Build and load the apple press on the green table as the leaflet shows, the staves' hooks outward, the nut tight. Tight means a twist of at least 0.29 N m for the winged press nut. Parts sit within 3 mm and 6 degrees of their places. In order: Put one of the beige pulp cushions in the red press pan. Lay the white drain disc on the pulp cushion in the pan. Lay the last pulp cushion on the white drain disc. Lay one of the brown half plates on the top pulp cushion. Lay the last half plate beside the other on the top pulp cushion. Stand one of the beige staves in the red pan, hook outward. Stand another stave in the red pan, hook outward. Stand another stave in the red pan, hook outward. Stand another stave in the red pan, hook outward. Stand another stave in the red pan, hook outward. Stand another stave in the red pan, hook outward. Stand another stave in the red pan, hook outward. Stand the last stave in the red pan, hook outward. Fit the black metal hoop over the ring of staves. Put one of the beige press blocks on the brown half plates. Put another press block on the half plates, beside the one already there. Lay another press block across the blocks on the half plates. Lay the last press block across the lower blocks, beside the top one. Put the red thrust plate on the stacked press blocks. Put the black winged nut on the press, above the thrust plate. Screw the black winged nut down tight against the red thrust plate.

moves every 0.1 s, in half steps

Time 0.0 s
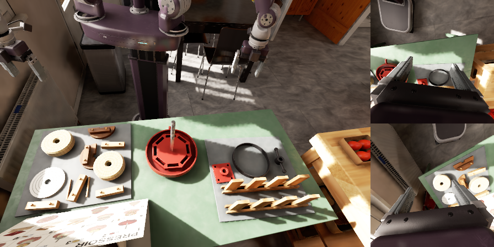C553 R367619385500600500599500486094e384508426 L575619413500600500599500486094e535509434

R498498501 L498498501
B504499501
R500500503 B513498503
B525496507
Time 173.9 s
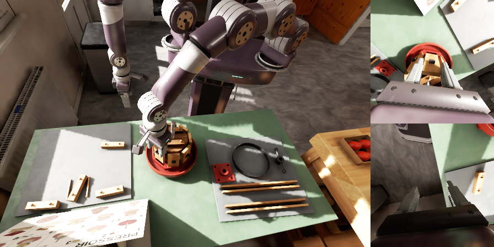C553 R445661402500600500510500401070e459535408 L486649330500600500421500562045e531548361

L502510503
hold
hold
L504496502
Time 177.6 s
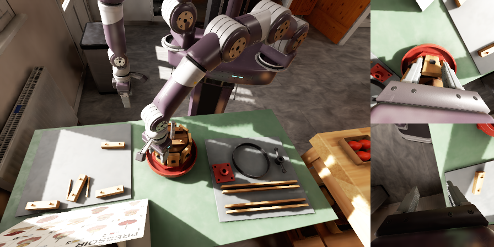C553 R445661402500600500510500401070e459535408 L487660331500600500421500562050e530557360

hold
R516486485500488500514 L503472500
R533474467500474500500 L506446498
R553468454500462500500 L519436498500494500500
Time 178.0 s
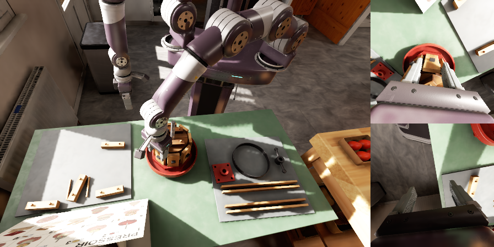C553 R448658398500600500520500402084e462533405 L487654330500600500421500562050e531552361

R567468446500452500500 L534438502500484500534
R574468446499444498500 L561448504500468500500
R575470450499442498500 L586462507500454500500
R576472455499442498500 L597478512502446499500
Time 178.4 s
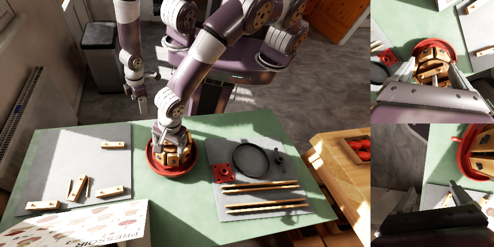C553 R461653388500600500552500415084e474526397 L497644330499600500412499547084e539536361

R577472456499442498500 L599490515502442499500
R580474459499444498500 L602502515502442499500
R579478462499444498500 L603510517500444497500
R581482464500442497500 L605514519500444497500
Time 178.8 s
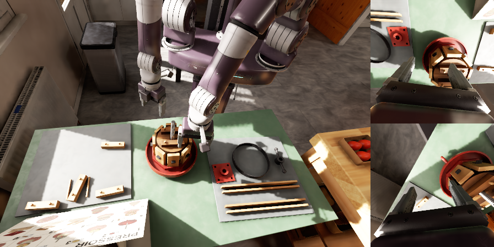C553 R480647377499600500586500449084e487522393 L521643333499600500400499500084e549528361

R582484465500442497500 L603516520500442500500
R582486465499442498500 L606518520499442498500
R580488467499444498500 L609520521500442497500
R579488468500444497500 L609524518502444499500
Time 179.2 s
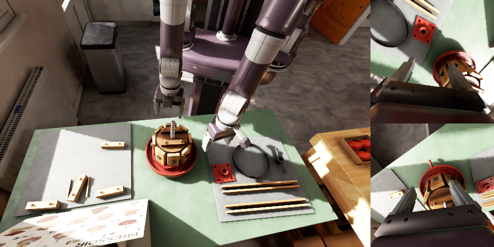C553 R497644369499600500600501490084e499520391 L544647337499600499410499457084e559525358

R581490471500442497500 L609526518500442497500
R581494474500442497500 L606526517500442497500
R579496475500442497500 L602526518500444500500
R578498474500442497500e522504496 L603528520499442498500e560518457
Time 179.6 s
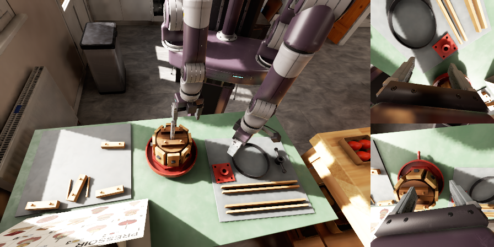C553 R514643363499600501594500534084e509521388 L567653340499600500436499423084e572527352

R577502472499442498500 L604532521499442498500e568526451
R575506473499444498500 L602536528500444500500e579534455
R575508473500444497500 L599538531502444499500
R575510473500444497500 L598538523500442497500
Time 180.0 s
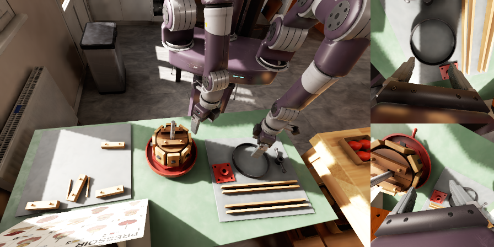C553 R531644356499600501571500570084e518525386 L589661345499600500475500403084e590534343

R577514476499442498500 L599538521499442496500
R577518476499442498500 L593538523500446497500
R573524474500442497500 L583536523499450498500
R568530471500442497500 L563534517500462497500
